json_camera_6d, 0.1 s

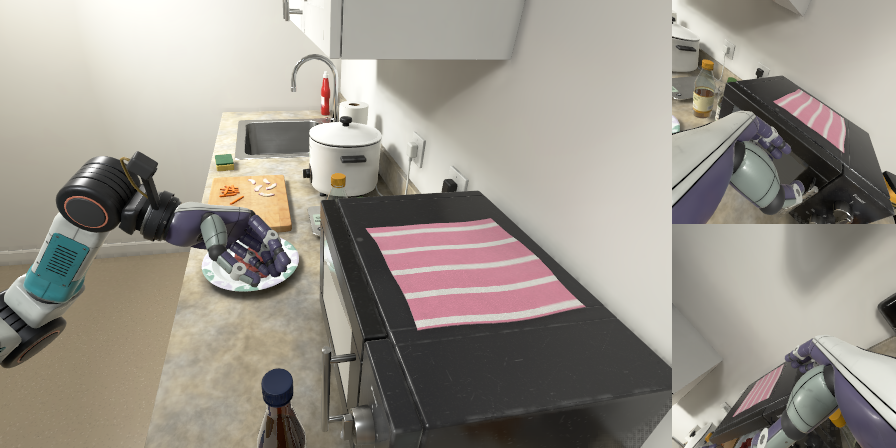R -36 164 190, 5 -43 90, 99 -8 -9, 93, tips 15 -10 122, 21 103 119, 4 105 123, -13 105 119, -28 101 98. L -89 56 508, 68 70 -21, -55 31 -78, 39, tips 15 -19 122, 21 -72 123, 4 -74 123, -12 -75 120, -28 -78 107. Camera 1524, 3 -85 -52
{"right": {"position": [-0.036, 0.164, 0.190], "rotation": [-0.115, -0.901, -0.418, 0.992, -0.082, -0.095], "gripper": 0.093, "thumb": [0.015, -0.010, 0.122], "index": [0.021, 0.103, 0.119], "middle": [0.004, 0.105, 0.123], "ring": [-0.013, 0.105, 0.119], "little": [-0.028, 0.101, 0.098]}, "left": {"position": [-0.089, 0.056, 0.508], "rotation": [0.476, -0.648, -0.594, -0.552, 0.306, -0.776], "gripper": 0.039, "thumb": [0.015, -0.019, 0.122], "index": [0.021, -0.072, 0.123], "middle": [0.004, -0.074, 0.123], "ring": [-0.012, -0.075, 0.120], "little": [-0.028, -0.078, 0.107]}}

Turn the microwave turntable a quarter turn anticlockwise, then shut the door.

{"right": {"position": [-0.036, 0.164, 0.190], "rotation": [-0.115, -0.901, -0.419, 0.992, -0.082, -0.095], "gripper": 0.093, "thumb": [0.015, -0.010, 0.122], "index": [0.021, 0.103, 0.119], "middle": [0.004, 0.105, 0.123], "ring": [-0.013, 0.105, 0.119], "little": [-0.028, 0.101, 0.098]}, "left": {"position": [-0.075, 0.097, 0.529], "rotation": [0.459, -0.571, -0.680, -0.642, 0.316, -0.699], "gripper": 0.039, "thumb": [0.015, -0.021, 0.122], "index": [0.021, -0.074, 0.123], "middle": [0.004, -0.074, 0.123], "ring": [-0.012, -0.075, 0.120], "little": [-0.028, -0.077, 0.107]}}
